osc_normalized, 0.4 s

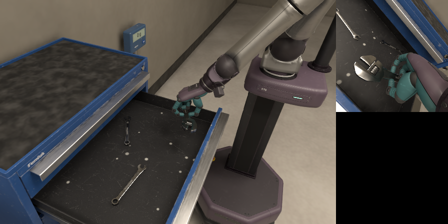R 343 -266 110, 0 0 -100, 29 -96 0, 5, tips 16 33 107, 22 61 107, 6 44 64, -10 41 57, -22 41 52. Camera 1016 -75 659, -74 -29 -61, -40 92 5

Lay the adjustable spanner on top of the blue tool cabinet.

[0.004, -0.005, 0.018, 0.000, 0.000, 0.000, 1.00, 0.007, 0.006, 0.005, 0.000, 0.000, 0.000, 0.000, 0.000, 0.000, 0.000, 0.000, 0.000, -0.003, 0.008, -0.007]
